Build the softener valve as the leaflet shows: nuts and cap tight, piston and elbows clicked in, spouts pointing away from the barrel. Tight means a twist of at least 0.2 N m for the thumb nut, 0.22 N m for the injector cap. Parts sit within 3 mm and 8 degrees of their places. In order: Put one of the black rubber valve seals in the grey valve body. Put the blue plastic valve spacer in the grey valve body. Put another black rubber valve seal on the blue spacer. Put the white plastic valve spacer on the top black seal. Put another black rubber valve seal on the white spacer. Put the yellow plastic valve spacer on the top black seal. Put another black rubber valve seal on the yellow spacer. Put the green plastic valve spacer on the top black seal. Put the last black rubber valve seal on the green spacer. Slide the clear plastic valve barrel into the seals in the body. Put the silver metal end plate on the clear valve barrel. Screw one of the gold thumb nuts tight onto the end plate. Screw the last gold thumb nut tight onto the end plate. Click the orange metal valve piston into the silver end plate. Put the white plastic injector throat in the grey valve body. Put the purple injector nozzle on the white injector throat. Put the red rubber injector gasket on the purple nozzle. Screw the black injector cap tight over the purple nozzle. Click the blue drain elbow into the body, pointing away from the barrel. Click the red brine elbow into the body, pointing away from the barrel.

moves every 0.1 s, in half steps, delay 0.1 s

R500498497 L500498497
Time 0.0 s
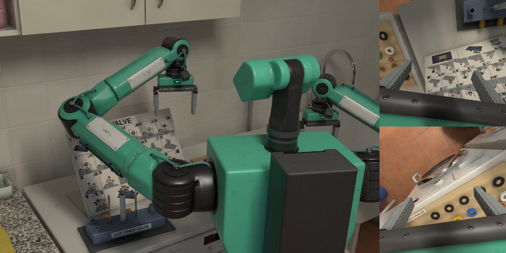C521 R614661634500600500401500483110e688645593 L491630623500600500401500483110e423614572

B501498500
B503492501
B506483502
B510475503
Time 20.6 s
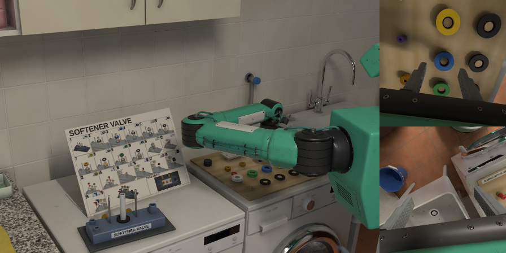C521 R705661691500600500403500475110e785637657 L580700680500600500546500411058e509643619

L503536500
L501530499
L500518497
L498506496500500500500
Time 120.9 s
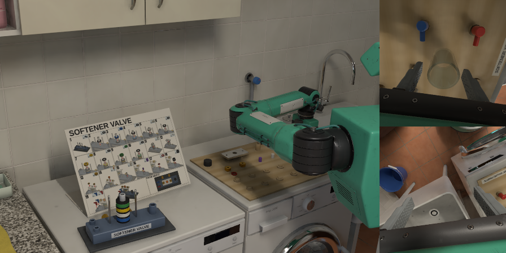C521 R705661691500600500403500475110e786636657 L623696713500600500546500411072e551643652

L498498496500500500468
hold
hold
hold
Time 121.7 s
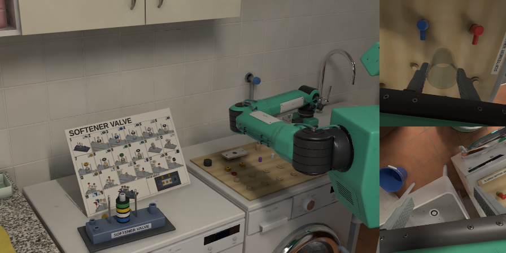C521 R705661691500600500403500475110e786636657 L623694712500600500547500411051e551642652

L456432462
L438430449
L431434439
L426442435
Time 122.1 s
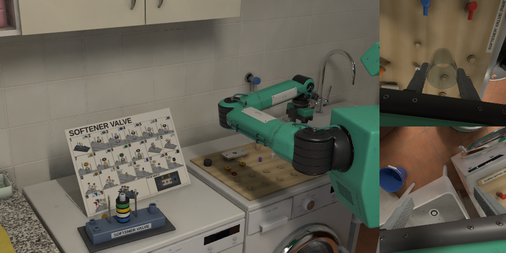C521 R705661691500600500403500475110e786636657 L614682706500600501547501411051e541636648

L423448436
L422454434
L419456431
L418462430e426462427
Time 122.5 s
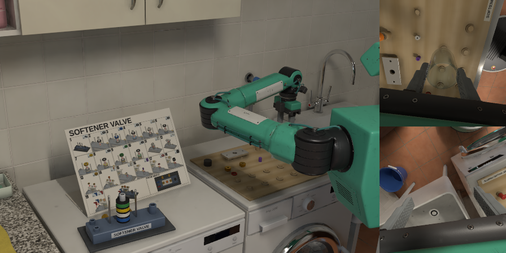C521 R705661691500600500403500475110e786636657 L596669691500600501547501411051e524632636

L416464429e430462423
L416464429e435476419
L416468429
L416472429
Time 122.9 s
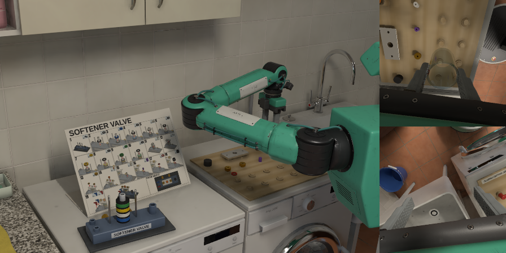C521 R705661691500600500403500475110e786636657 L580663678500600501547501411051e509625619

L415474430
L416476429
L416476429
L415476427
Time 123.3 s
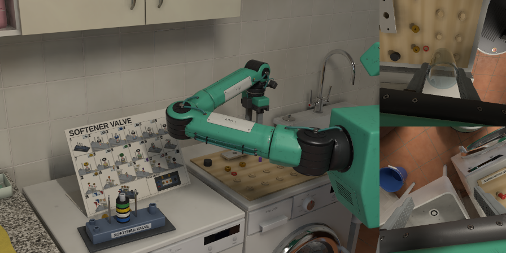C521 R705661691500600500403500475110e786636657 L559656661500600500547500412051e497625599

L416480429
L416482429
L415484430
L413484429
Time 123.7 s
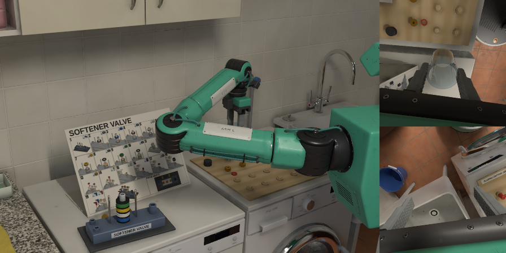C521 R705661691500600500403500475110e786636657 L541652646500600500547500412051e490627576

L416486429
L416486429
L416488429
L416490429
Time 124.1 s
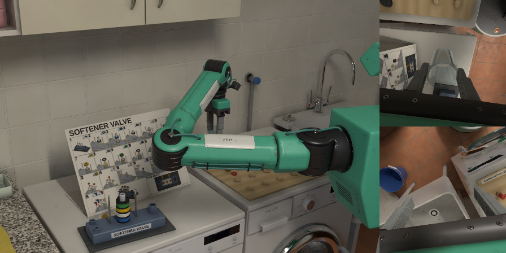C521 R705661691500600500403500475110e786637657 L522649631500600500547500412051e489629553

L416492429
L416494429501500501500
L418496430
L418496430
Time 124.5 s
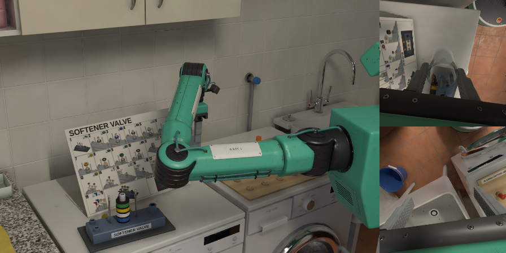C521 R705661691500600500403500475110e786637657 L503648616500600501547500411051e493631532

L418500430e520510442
L416502429e524506444
Re499496501 L418504430e527488444
L418508430e530468446
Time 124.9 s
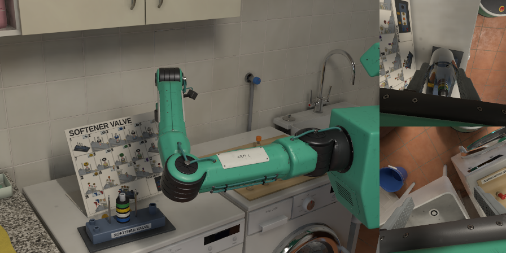C521 R705661691500600500403500475110e785637657 L486649602501600500546500411051e498632518

L418512430e533454446
L418514433e533448452
L419518434e530444465
L422524437e522460476
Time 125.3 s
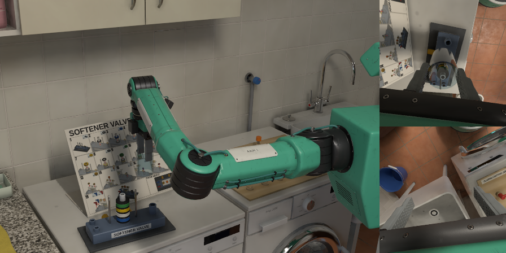C521 R705661691500600500403500475110e786636657 L465652585501600500546500411051e505624506

L431528442e512484487
L449526458e505496494
L469518475e501500499
L488508489e499500501
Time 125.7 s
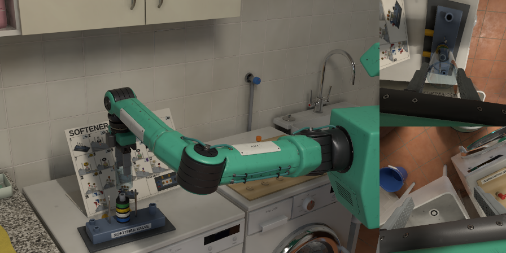C521 R705661691500600500403500475110e785637657 L452658575501600500546500411051e509618502

Le499500501
hold
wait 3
L504496498
L506496500
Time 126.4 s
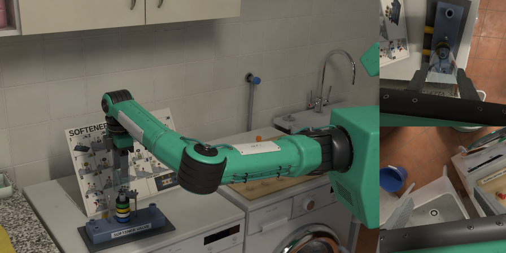C521 R705661691500600500403500475110e785637657 L451659574500600500546500411051e509618501

hold
hold
hold
L503512500
L503528500
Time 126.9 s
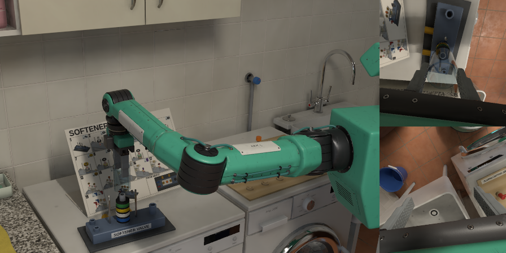C521 R705661691500600500403500475110e785637657 L451659574500600500546500411051e509618501

L504538498
L504542498
L503532497
L501518499
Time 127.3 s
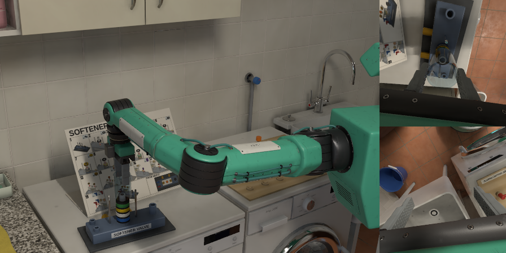C521 R705661691500600500403500475110e785637657 L451666574500600500546500411051e509618501

hold
hold
hold
hold
L503508497
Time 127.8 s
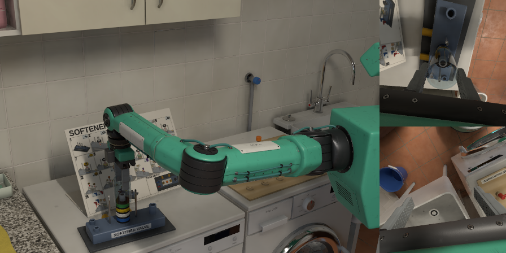C521 R705661691500600500403500475110e785637657 L451670574500600500546500411051e509618501

L503520497e500510497
L501528499
L500530500
L503532500
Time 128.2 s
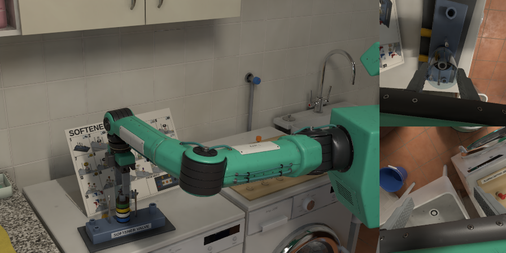C521 R705661691500600500403500475110e786636657 L451674574500600500546500411051e509619500

L503534500
L503534497
L501532499
L501526499
